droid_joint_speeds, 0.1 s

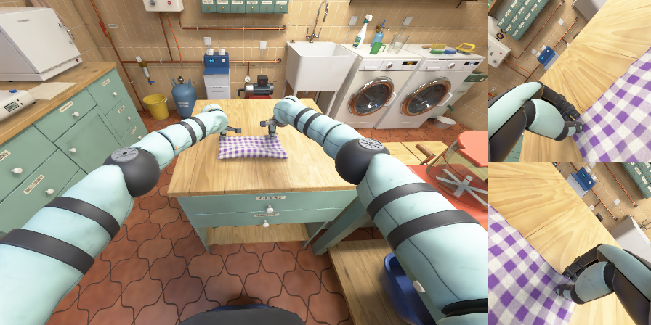R joints 93 27 -76 29 89 -57 43, 773 -162 839, -1 0 -100, 100 0 -1, 5, tips 12 31 104, 18 48 105, 3 48 105. L joints 96 16 -80 29 73 -52 63, 775 52 841, 14 0 -99, -99 0 -14, 3, tips 12 -32 104, 18 -47 106, 4 -48 105. Torso joints 173. Base. Head -3 34. Camera 197 -5 1287, 68 -4 -73, -5 -100 1

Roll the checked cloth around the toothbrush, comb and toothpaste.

[0.08, -0.03, -0.21, -0.11, 0.12, 0.19, -0.08, 0.69, -0.004, -0.024, 0.002, 0.003, 0.028, 0.007, 0.001, 0.031, 0.004, 0.07, 0.01, -0.17, -0.01, 0.01, 0.10, 0.05, 0.71, -0.001, 0.034, 0.004, 0.002, -0.027, 0.004, -0.001, -0.030, 0.003, -0.012, 0.000, 0.000, 0.00, 0.00, 0.00]
